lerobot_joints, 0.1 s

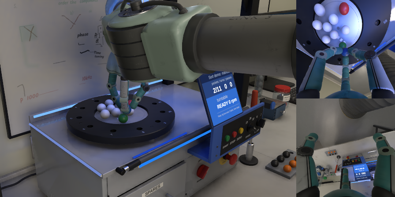R joints 106 9 -77 105 -114 125 145, 382 28 270, 0 0 -100, 0 100 0, 142, tips 0 -82 147, 71 41 147, -71 41 147. L joints 76 53 -63 52 -142 109 -103, 581 552 77, 10 2 -99, 46 -89 3, 17, tips 0 16 146, 15 -9 146, -15 -8 146. Torso joints 455. Camera -155 483 376, 93 2 -36, 3 -100 1
{"right_j1.pos": 106.3, "right_j2.pos": 9.4, "right_j3.pos": -77.3, "right_j4.pos": 104.5, "right_j5.pos": -114.1, "right_j6.pos": 124.8, "right_j7.pos": 144.9, "right_grip.pos": 100, "right_thumb_x.pos": 0.0, "right_thumb_y.pos": -81.8, "right_thumb_z.pos": 146.7, "right_index_x.pos": 70.7, "right_index_y.pos": 40.7, "right_index_z.pos": 146.7, "right_middle_x.pos": -70.7, "right_middle_y.pos": 40.7, "right_middle_z.pos": 146.7, "left_j1.pos": 75.7, "left_j2.pos": 53.2, "left_j3.pos": -63.5, "left_j4.pos": 51.5, "left_j5.pos": -142.3, "left_j6.pos": 109.3, "left_j7.pos": -102.6, "left_grip.pos": 12, "left_thumb_x.pos": 0.0, "left_thumb_y.pos": 15.6, "left_thumb_z.pos": 146.2, "left_index_x.pos": 14.6, "left_index_y.pos": -9.2, "left_index_z.pos": 146.0, "left_middle_x.pos": -14.6, "left_middle_y.pos": -8.3, "left_middle_z.pos": 146.1, "t1.pos": 455.0}

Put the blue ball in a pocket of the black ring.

{"right_j1.pos": 106.2, "right_j2.pos": 9.6, "right_j3.pos": -77.4, "right_j4.pos": 104.5, "right_j5.pos": -114.1, "right_j6.pos": 124.8, "right_j7.pos": 144.7, "right_grip.pos": 100, "right_thumb_x.pos": 0.0, "right_thumb_y.pos": -81.8, "right_thumb_z.pos": 146.7, "right_index_x.pos": 70.7, "right_index_y.pos": 40.7, "right_index_z.pos": 146.8, "right_middle_x.pos": -70.7, "right_middle_y.pos": 40.7, "right_middle_z.pos": 146.8, "left_j1.pos": 74.9, "left_j2.pos": 57.7, "left_j3.pos": -65.7, "left_j4.pos": 54.3, "left_j5.pos": -141.3, "left_j6.pos": 112.6, "left_j7.pos": -104.5, "left_grip.pos": 1, "left_thumb_x.pos": 0.0, "left_thumb_y.pos": 6.9, "left_thumb_z.pos": 142.3, "left_index_x.pos": 4.0, "left_index_y.pos": -3.0, "left_index_z.pos": 140.3, "left_middle_x.pos": -4.5, "left_middle_y.pos": -2.6, "left_middle_z.pos": 141.1, "t1.pos": 455.0}
